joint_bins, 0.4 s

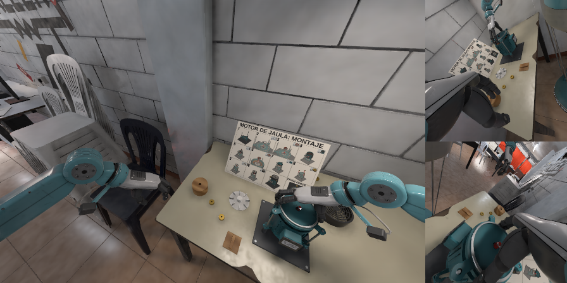R joints -3 82 -13 125 90 -43 -33, 347 -296 951, 3 1 -100, 49 87 2, 96, tips 15 -20 119, 21 111 121, 4 111 123. L joints 39 55 -39 122 79 -70 -21, 388 181 986, 0 0 -100, -33 94 0, 48, tips 15 -16 125, 24 -78 125, 6 -79 126. Torso joints 365. Base. Camera 135 -3 1432, 77 -3 -63, -4 -100 0

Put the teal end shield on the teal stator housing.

129 122 124 125 123 127 126 255 128 128 128 128 128 128 128 128 128 128 128 128 128 128 128 128 127 128 128 128 128 128 128 128 128 128 128 128 128 128
